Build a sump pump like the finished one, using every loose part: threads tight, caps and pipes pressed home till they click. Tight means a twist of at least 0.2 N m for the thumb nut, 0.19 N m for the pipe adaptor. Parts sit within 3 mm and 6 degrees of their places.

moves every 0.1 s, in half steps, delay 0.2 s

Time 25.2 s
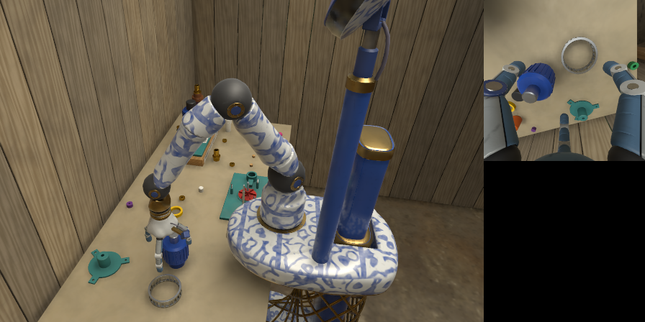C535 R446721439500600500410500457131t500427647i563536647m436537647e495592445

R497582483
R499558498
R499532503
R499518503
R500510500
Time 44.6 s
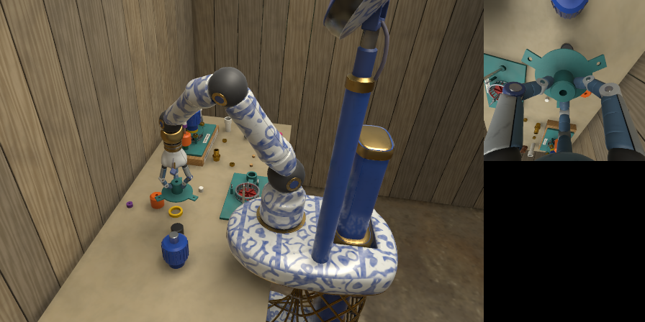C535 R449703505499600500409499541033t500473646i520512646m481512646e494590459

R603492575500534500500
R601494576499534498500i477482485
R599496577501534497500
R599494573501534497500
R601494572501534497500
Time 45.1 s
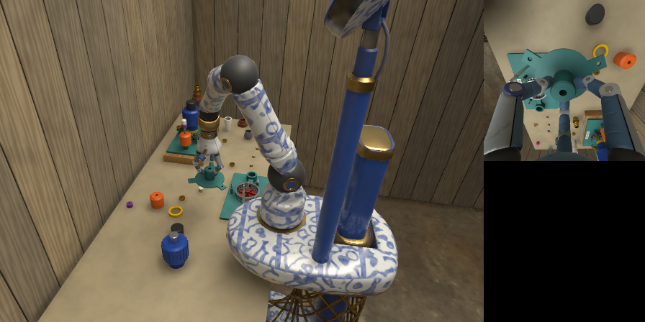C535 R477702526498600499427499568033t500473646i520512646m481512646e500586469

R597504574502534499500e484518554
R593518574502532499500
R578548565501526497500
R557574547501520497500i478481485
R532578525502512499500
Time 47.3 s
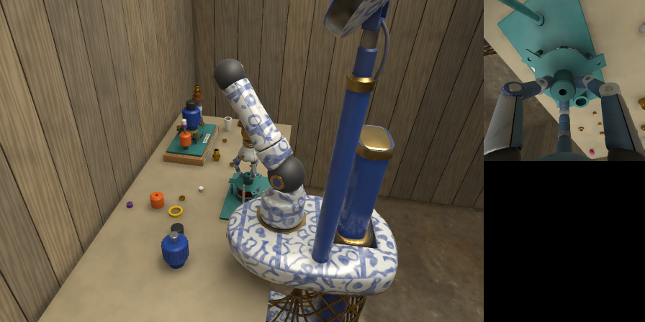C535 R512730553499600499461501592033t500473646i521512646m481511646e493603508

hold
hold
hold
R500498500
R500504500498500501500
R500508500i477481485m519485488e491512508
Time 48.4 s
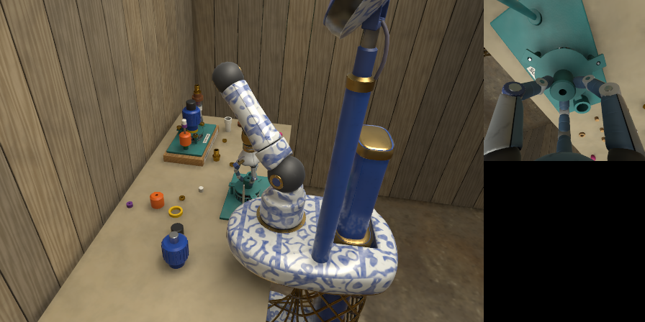C535 R512735552498600498461501592033t500472646i521511646m481511646e492606511

R500512500
R500516500
R500512500
R500504500
hold
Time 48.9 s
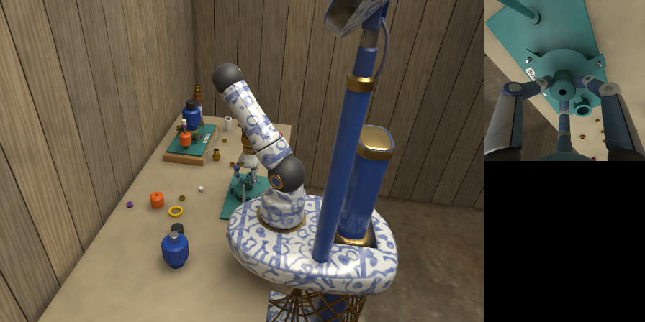C535 R512738553498600498461501592033t500472646i521511646m481511646e491608513

hold
R500502500t500512496i488490494m510492495
Rt500501500i499500500m501500500
Rt500499500i501500500m499500500
Rt500499500i501501500m499501500
Rt500498500i501501500m498501500
Rt500498500i502501500m498501500
Rt500494500i507504500m492504500
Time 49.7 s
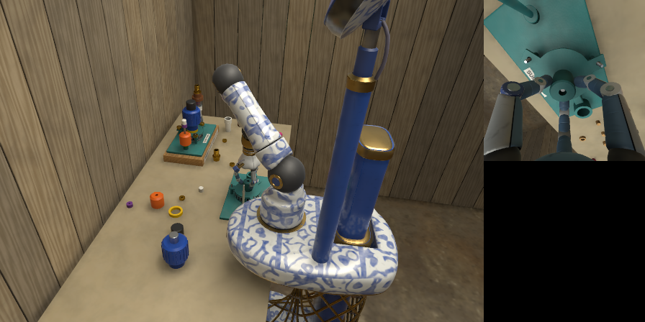C535 R512739553498600498461501592038t500470647i523513646m479512646e491609514

Rt500496500i506503500
R500498500t500499500m494504500
Ri502501500
hold
hold
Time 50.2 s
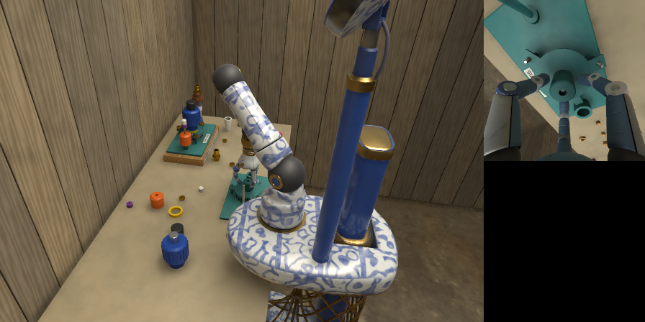C535 R512739553498600498461501592051t500465647i529516646m472516646e491609514

R499484498
R499460498
R492444498
R476436496
R447450495
R416478493
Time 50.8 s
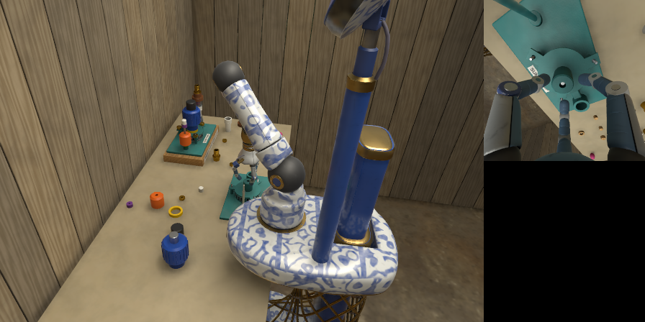C535 R511731552498600498461501592052t500466647i529517646m471517646e492604508

R394500492501498497500
R384510491502498499500e446526458
R380514489e446532463
R376514489501498502500e450536465
R378514488
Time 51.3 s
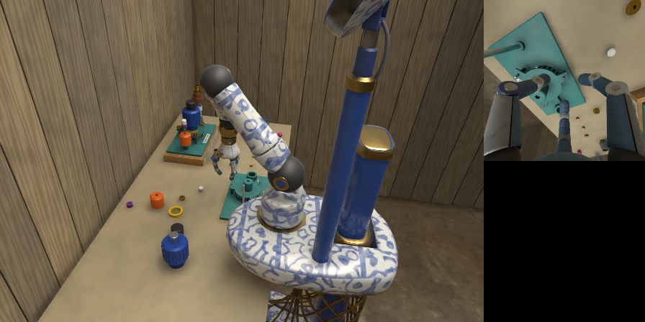C535 R488726550499600499460501592052t500466647i529517646m471517646e482604495

R380512489503498501500
R383514490
R390520490501498502500
R415538491
R449562494
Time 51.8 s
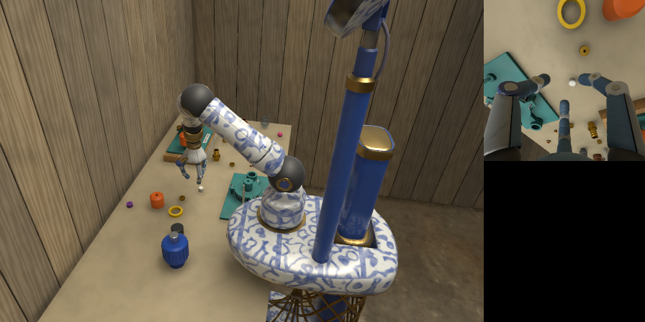C535 R455730547500600500459500591052t500466647i529517646m471517646e469615486

R476566499e477548509
R491550501
R499532503
R502518503
R501510502
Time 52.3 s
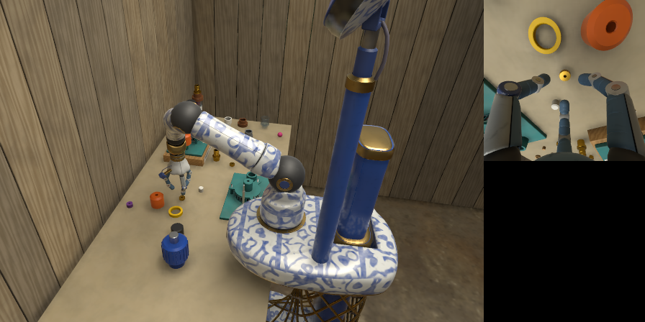C535 R441743546500600500458500591052t500466647i529517646m471517646e462628487

hold
hold
hold
R501520502t500501500i499500500
R503540501t500505499i494497499m505497499
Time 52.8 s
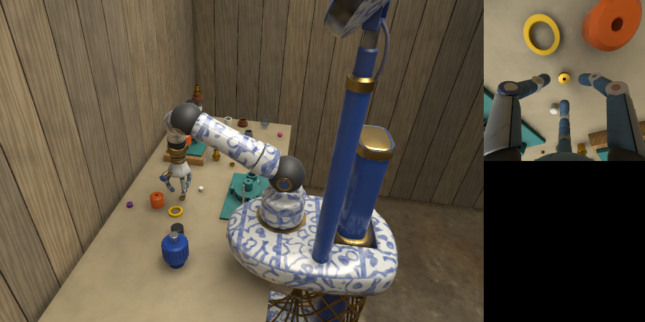C535 R441746546499600500458500591052t500466647i529517646m471517646e462630488

R502542503t500502500i498499500m501499501
R502534503t500504499i496498499m503498499
R501522502t500499501i501501501m499500501
R500514500t500499500
hold
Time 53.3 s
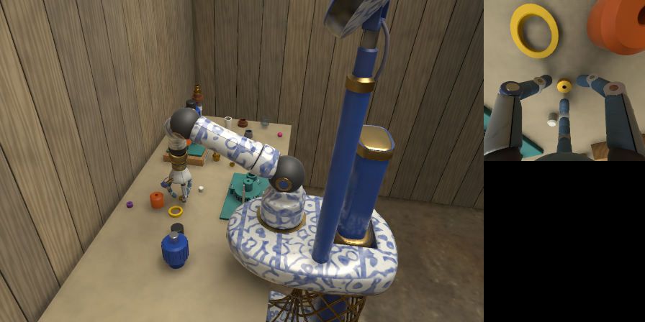C535 R442755547500600500458500591044t500470646i526515646m473515646e461635491

Ri501500500
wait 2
Rt500504500i495497500m505497500
hold
Rt500504500m505497500
Rt500504500i495497500m505497500
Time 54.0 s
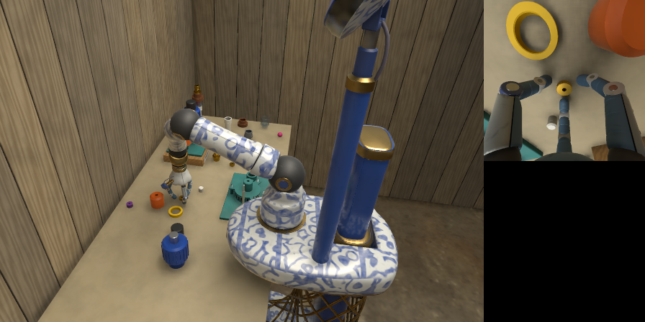C535 R442756547499600500458500591043t500470646i525514647m474515647e460636492

Rt500504500i495497500m505497500
Rt500504500i495497500m505497500
Rt500504501i495497500m505497500
Rt500504501i495497500m505497500
Rt500505500i495497500m505497500
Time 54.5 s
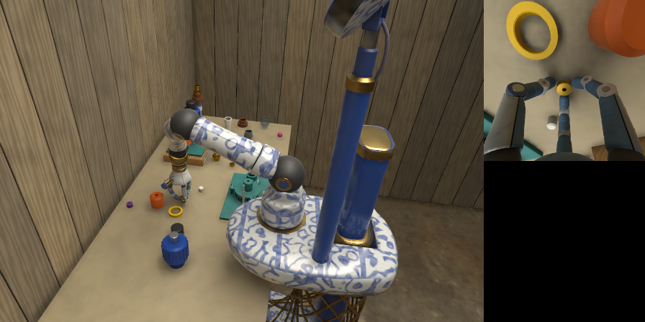C535 R442756547499600500458500591028t500477646i518510647m482510647e460636492

Rt500506499i499500499m501500499
Rt500504498i495497497m505497497
Rt500508496i488494494m512494494
Rt500512494i482490490m517490490
Rt500513494i482490490m518489490
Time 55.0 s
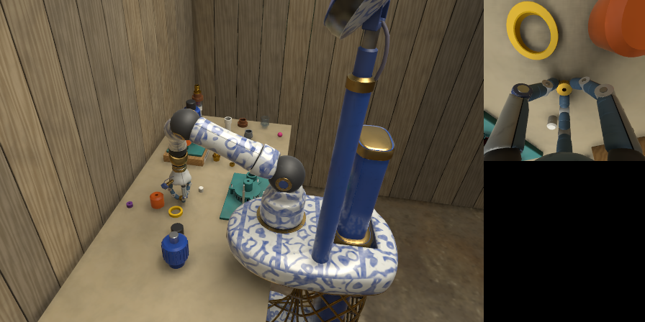C535 R442756547499600500458500591021t500481647i516509647m484509647e460636492

hold
hold
R500470500i482491490m516490491
R503440501500494500500
R517420501500474500500
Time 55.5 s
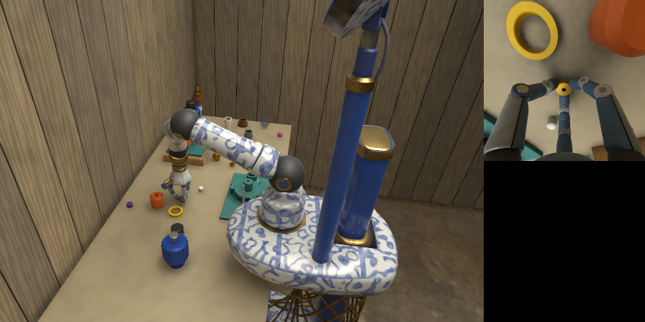C535 R442756547499600500458500591019t500481646i515508646m486508646e460636492

R530416503500452500500e529432489
R545434505500430500500
R555462506501412497500
R557478509501406497500
R557482509499406498500
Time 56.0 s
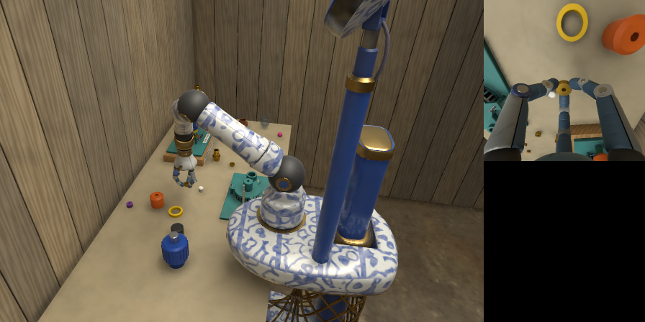C535 R449737547498600500424499565019t500481646i515508646m486508646e467620490

R556482508499406498500
R556484508499404498500
R555484509499404498500e547470527
R553482510499406498500e547470523
R555482509499406498500e551470525
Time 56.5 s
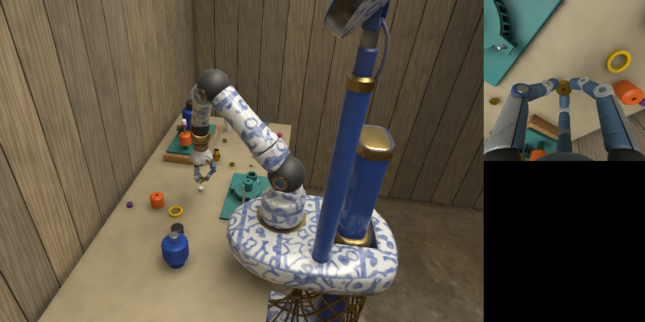C535 R466732550499600500402499480019t500481646i515508646m486508646e481608500

R555484509500406500500
R556484508500406500500
R557482509501406497500
R557482509499406498500
R556488510499410498500e572482526
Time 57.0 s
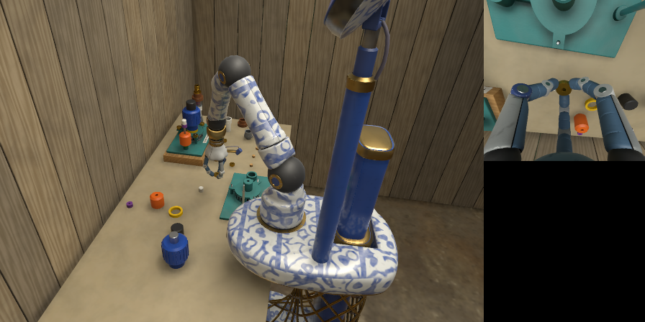C535 R481727552500600500456500410019t500481646i515508646m485508646e496600507

R548500510500424500500i481492490e572492533
R539514506500440500500e560502536
R524534504500458500500e540516541
R514548503500476500500e523528545
R507542500500490500500e510526536
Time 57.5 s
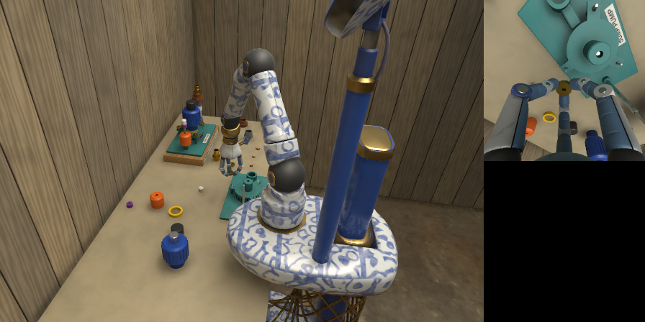C535 R494728555501600500526500403019t500481646i515509646m485508646e514596514

R503528501
R500518500
R498510501
R498504501i483491490m517492490
hold
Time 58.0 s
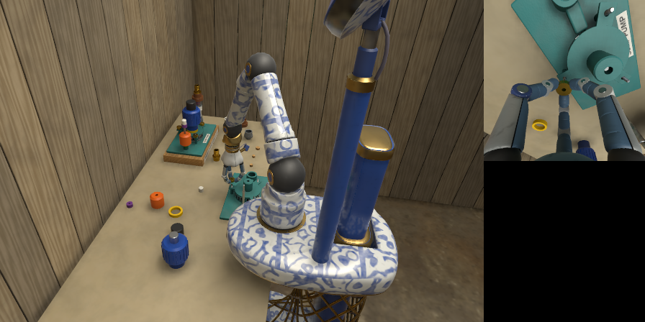C535 R496737555501600500533500406019t500481646i514509646m485508646e517602523

hold
R502506496e510504508
R504514495
R503516498
R500516500
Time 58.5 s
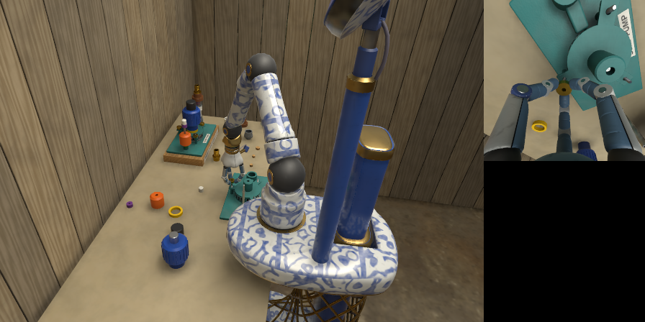C535 R496738555501600500533500406019t500481646i515508646m485508646e517603524

R500518500e504514514
R500516500
R500508500
hold
hold
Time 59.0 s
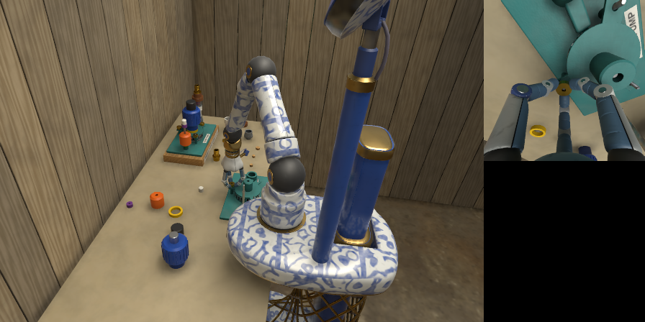C535 R496743555501600500533500406019t500482646i515508646m485508646e517606527

R503502501500548500500
R503502501500598500500
R500500500500616500500
R503500501500616500500
R503500501500616500500
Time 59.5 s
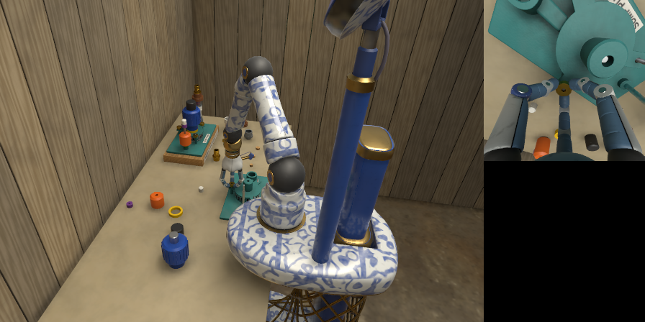C535 R496743554501600500487500401019t500482646i514508646m485509646e514606526

R503500501500616500500
R502502499498616501500
R502502499498618501500e464506484
R502502499500616500500
R502502499499616498500
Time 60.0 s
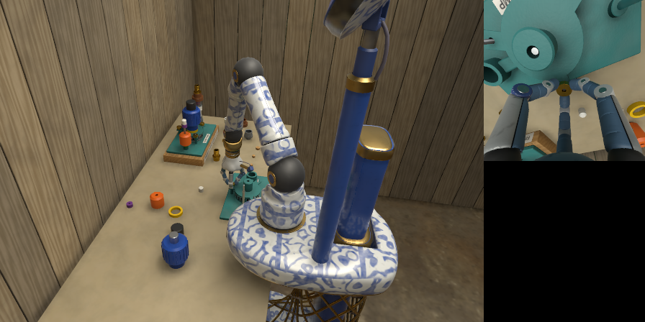C535 R495743554499600499405499468019t500483646i514509646m485510646e507606522

R503502501497616499500
R503502501500616500500m516489491
R502502499500616500500
R502502499500616500500
R502502499500616500500t500511495i481492490
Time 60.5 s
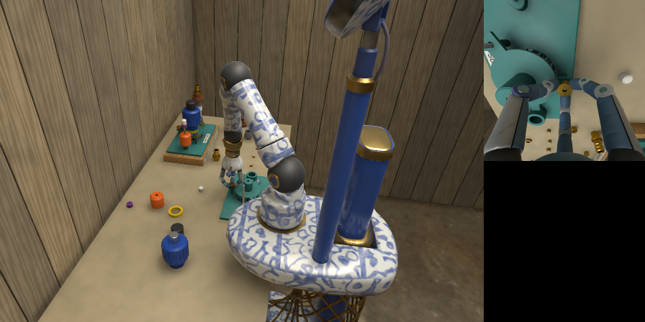C535 R495743555499600500428499570019t500483646i515509646m486510646e497608518

R502500499500616500500
R502500499500618500500
R502502499500616500500e456520478
R502502499500616500500
R502500499500618500500
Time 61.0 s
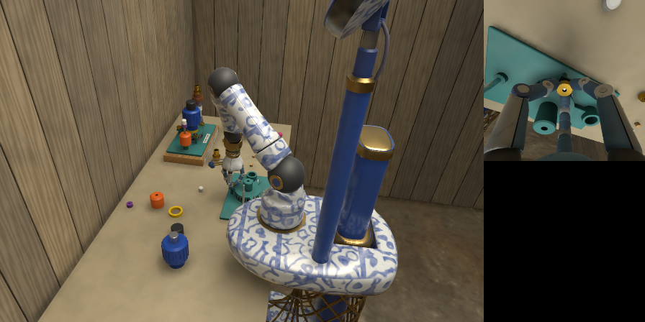C535 R495743555499600501530500595019t500482646i515509646m486509646e488611512

R502500499500616500500
R500502500500616500500
R500502500500616500500
R500500500500616500500
R502500499500616500500e470526478
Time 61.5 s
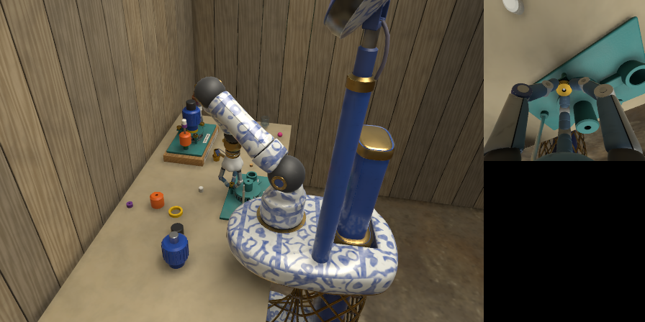C535 R495743555500600501599500515019t500482646i515509646m486509646e478617507

R502502499500616500500
R500502500500616500500
R500502500500616500500
R500502500500616500500
R500502500500608500500e480524487
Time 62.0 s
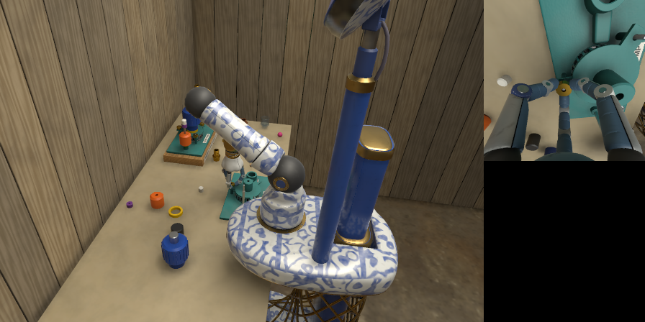C535 R496743555500600501558500418019t500482646i514509646m485509646e471623502

R500500500500566500500
hold
hold
R503500501500500500500
Rt500509496i487494493m513493494
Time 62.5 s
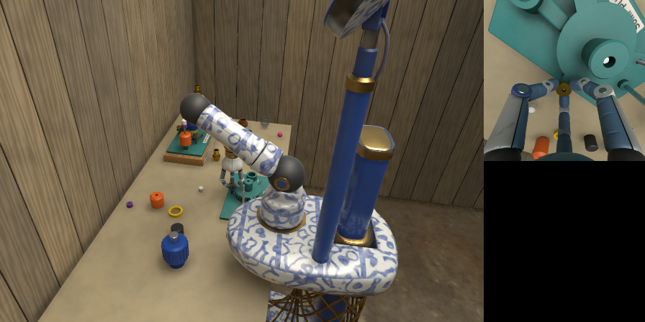C535 R496743555501600500499500400019t500482646i514509646m485509646e467627499

R501500502500498500500t500503499i495498498m505498498
R501498502500486500500t500499500i501500500m500500499
R501494502500446500500t500498500i501500500m499500500
R501490502500406500500t500498500i502500500m499500500
R500488500500390500500t500498500i502500500m499501500
R500490500500386500500t500497500i503501500m499502499e519476507
R500494500500384500500t500498500
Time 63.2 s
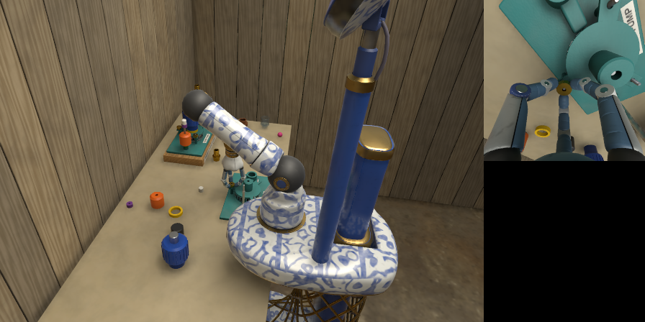C535 R496742555500600500537500407024t500480646i516510647m482509647e470624501

R500498500500384500500i503502500m498502500
R500498500500386500500t500499500i502501500
R500498500500386500500
R500500500500386500500i501500500
R500500500500386500500
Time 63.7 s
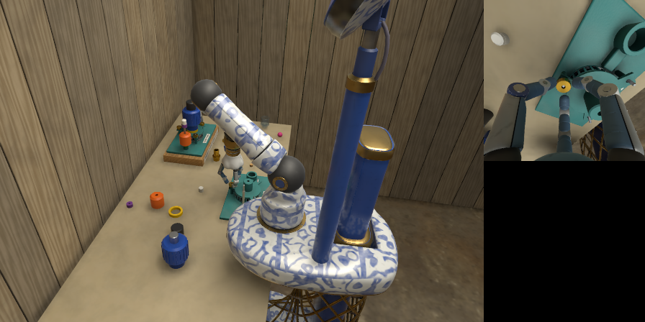C535 R496740555500600501600500491030t500477647i519512647m480512646e476617504

R500500500500386500500
R500500500500384500500e528482515
R500498500500386500500
R502498499500386500500
R502498499500386500500
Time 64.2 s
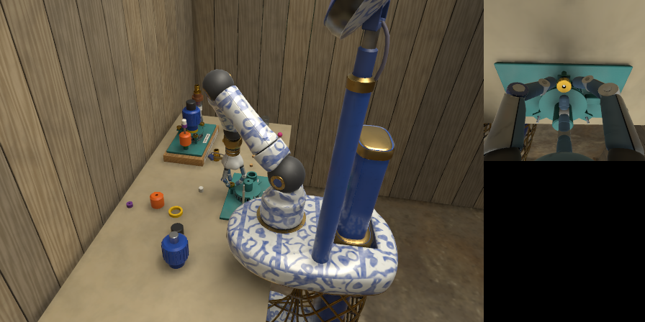C535 R495740555499600501554500584031t500476647i520512647m480511646e485611509

R500500500500386500500
R498500501500386500500
R500500500500386500500
R500498500500386500500
R500500500500386500500
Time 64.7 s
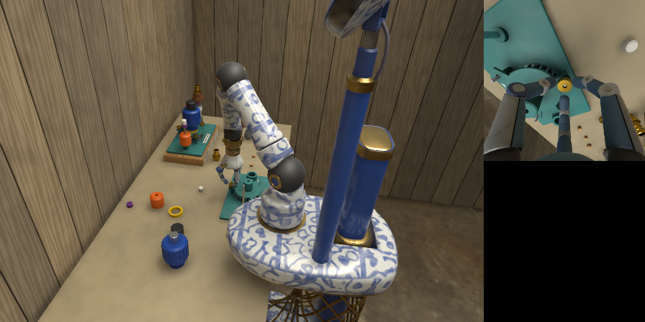C535 R495740555499600500449499586031t500476647i520512647m480512647e495607515

R500500500500386500500
R500498500500388500500
R500498500500386500500
R500500500500386500500e525498513
R500500500500386500500
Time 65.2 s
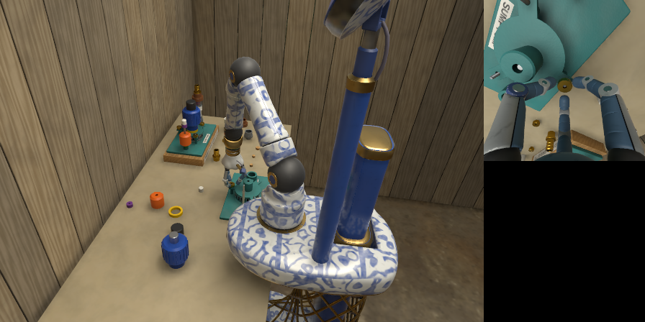C535 R495740555499600500400499494031t500476647i520512647m480512647e505605520

R500500500502386499500
R502504499502388499500
R501508497500388500500
R500508500500386500500
R501506502500394500500
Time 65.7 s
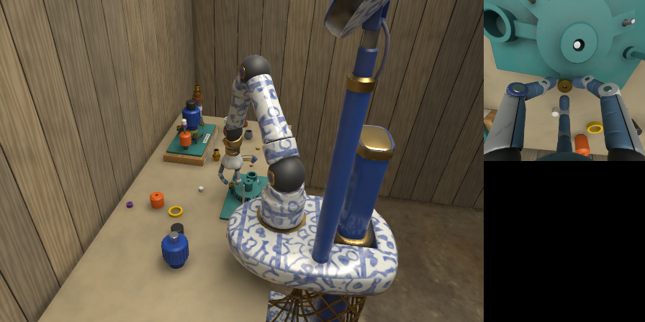C535 R496741555500600500461500408031t500476647i520512647m480512647e513605524

R500504500500436500500
R502502499500478500500
R503502501i503500501
Ri504500501
Rt500503500i500498501m502498500
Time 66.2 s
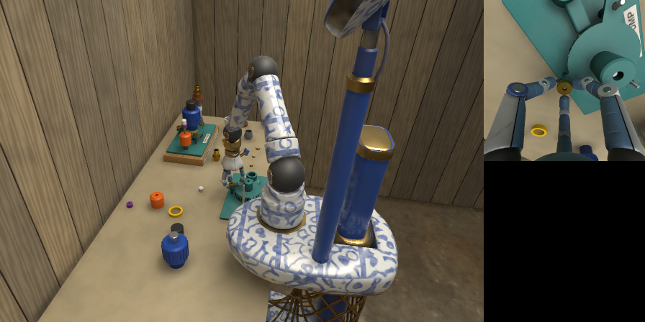C535 R495742555501600500533500405030t500476647i518512646m480512647e519606527

Rt500505500i498496500m504497500
Rt500505500i497496500
Rt500501500i500499500m501500500
Rt500504498i495497497m506497497
Rt500508496i489494494m512494494
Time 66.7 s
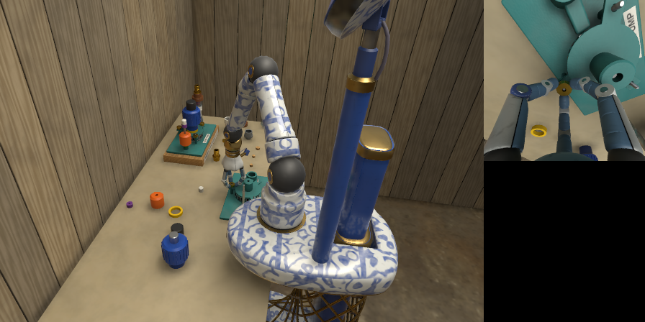C535 R496742555501600500532500405023t500481647i516509647m482510647e519606528

R500500500500508500500t500510495i486492493m514492492
R500500500500550500500i488493494m513492493
R500498500500592500500
R500498500500612500500t500510496i487494493m514491493
R500500500500616500500t500511495i485493492m515490492e461498482
R500500500500614500500t500513494i483492490m517489490
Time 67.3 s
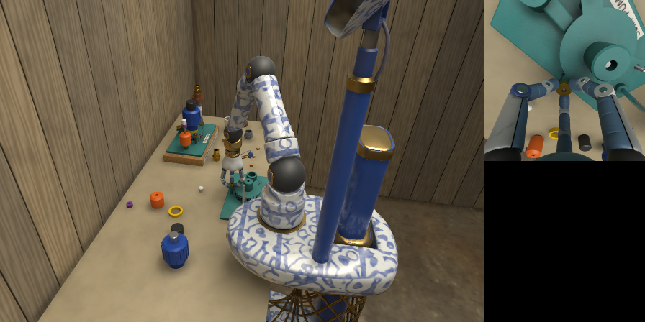C535 R496742555500600500496500400020t500482645i515508645m484510646e516606526

R498498501500614500500i482491489m518488489
R498498501500614500500
R499500503500614500500i482490489
R501498502500614500500
R501498502500614500500
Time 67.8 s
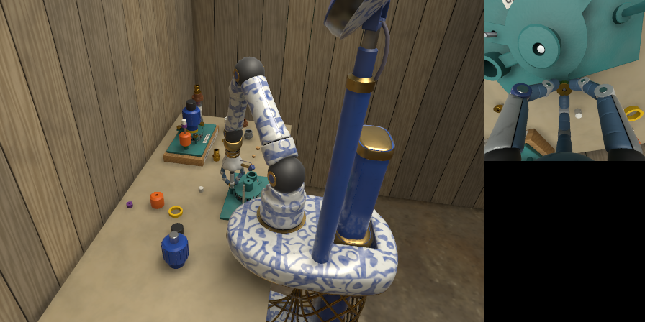C535 R495742554500600499409499459019t500483645i514508645m484509646e507606522

R501500502500614500500
R501498502500614500500e460508480
R503498501500614500500
R503500501500614500500
R503500501500614500500
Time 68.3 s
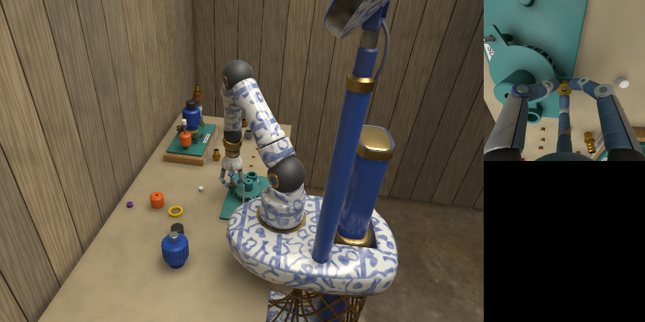C535 R495742555499600500422499563019t500483646i515508645m484509646e498607518

R503498501500614500500
R503500501500614500500
R503500498500616500500
R502500499500616500500e459522476
R502500499499614498500
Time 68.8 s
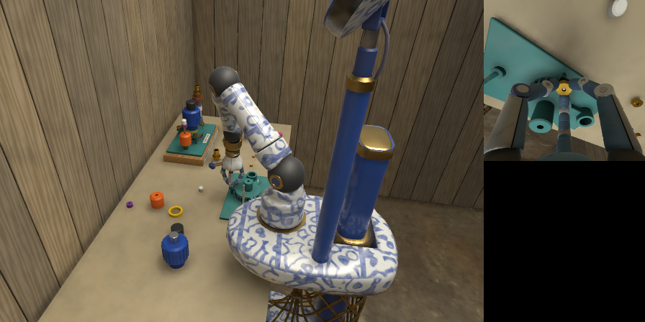C535 R495743555499600501521499598019t500482646i515508645m485509645e488611512

R502500499500614500500t500514493i481492489m516489490
R502500499500614500500
R502498499500614500500
R500498500500614500500
R502500499500614500500
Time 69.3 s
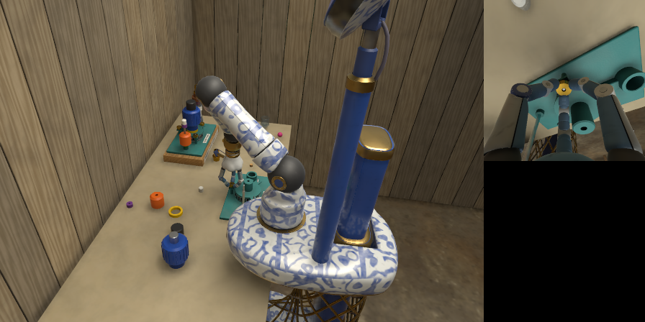C535 R495743555500600501597500525019t500482646i514508645m484508645e478617507

R502498499500614500500e472526482
R500498500500616500500i483490490m518491490
R500500500500616500500
R500498500500616500500
R500498500500606500500
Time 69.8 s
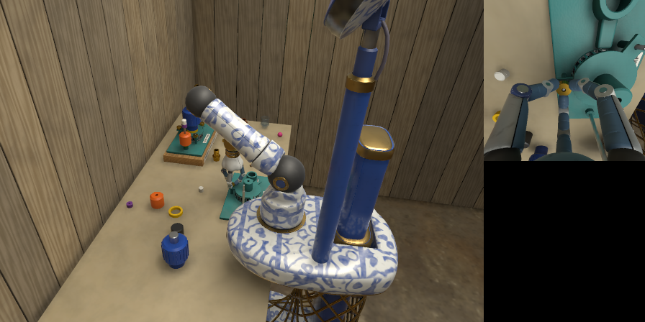C535 R496743555500600500566500425019t500482646i514509645m484508646e471623502

R500498500500566500500
R500498500500522500500
Rt500511495i485492492m514491492
Rt500508496i488493493m511492494
Rt500506497i491495495m509494496
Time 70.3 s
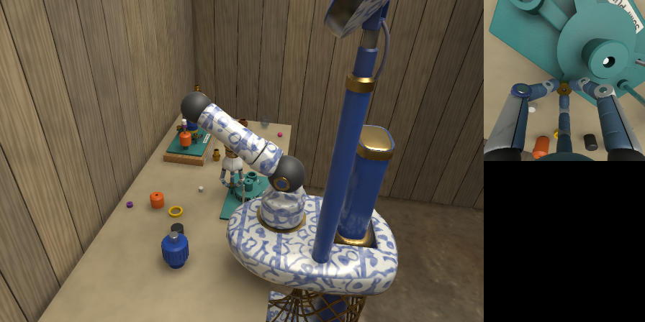C535 R496743555500600500499500400019t500483645i514508645m484509646e468626500

R501500502500498500500t500502499i497498499m503498499
R501498502500488500500t500499500i501500500m500501500e497504499
R500496500500448500500i501500500m500501500
R500492500500406500500t500498500i501500500m499501500
R502490499500388500500t500498500i502500499m499501499
R502492499500386500500t500498500m499501499
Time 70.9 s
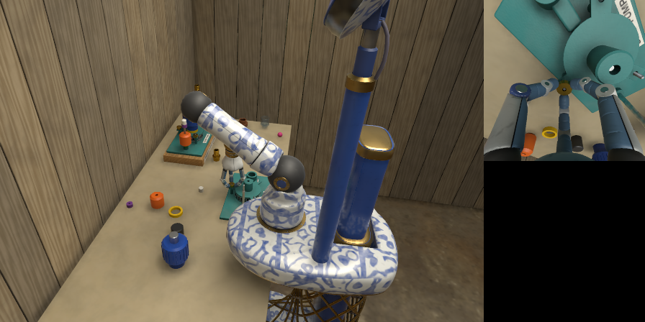C535 R496742555500600500517500401023t500481646i516510646m482510646e468626500

R500494500500384500500t500498500i503502500m499501500e520478509
R500498500500384500500i503502501m498501501
R500500500500386500500t500498501
R500498500500386500500
R498498501500386500500
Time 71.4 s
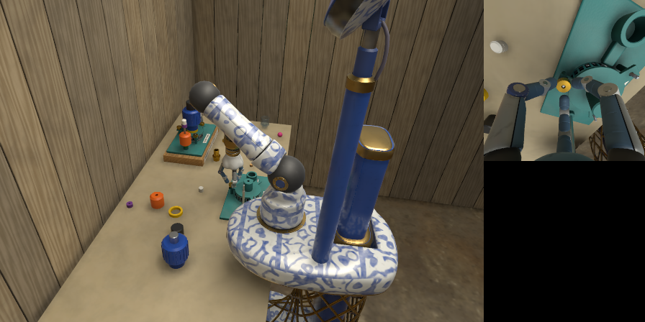C535 R496741555500600501598500480029t500478646i519511646m480511646e474619503

R500500500500386500500
R500500500500386500500
R500498500500386500500
R500498500500384500500e531482516
R503500501500386500500
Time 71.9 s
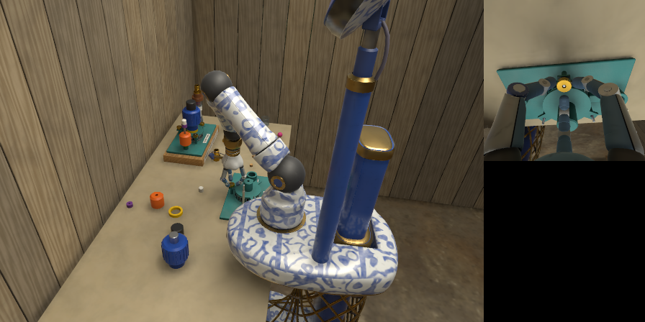C535 R495741555500600501563499578030t500476647i520511646m480511646e483612508

R500500500500386500500
R500500500500386500500
R500498500500386500500
R500500500500386500500
R500500500500386500500
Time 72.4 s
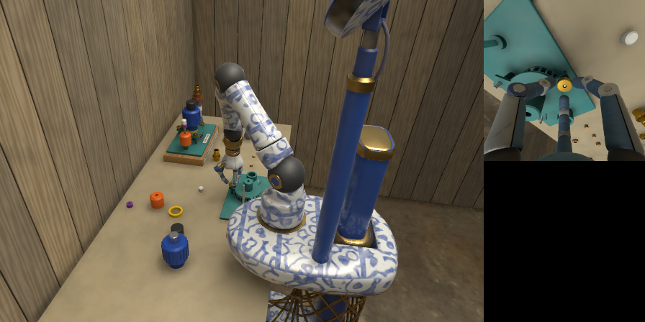C535 R495741555499600501459499591030t500476647i520511646m480511647e493608514

R500500500499386498500
R500500500499386498500
R500498500500386500500
R500498500500388500500e529496513
R500500500500386500500
